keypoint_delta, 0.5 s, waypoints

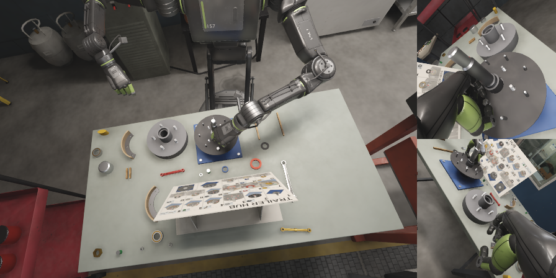R -431 747 577, -1 100 -1, 57 0 -82, 15, tips 17 26 106, 17 68 108, 6 44 74, -10 40 66, -21 39 60. L -28 836 362, 0 100 2, 97 -1 26, 10, tips 18 -29 106, 18 -63 108, 6 -45 64, -10 -43 56, -22 -42 51. Base. Camera 1761, -10 91 40, 99 11 0

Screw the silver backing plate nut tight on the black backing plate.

R500500500503500496497500503t500500500i500500500m500500500r500500500l499500499 L502501499489500506506499491t499499500i500499500m500501509r500503508l501502507 B500500500
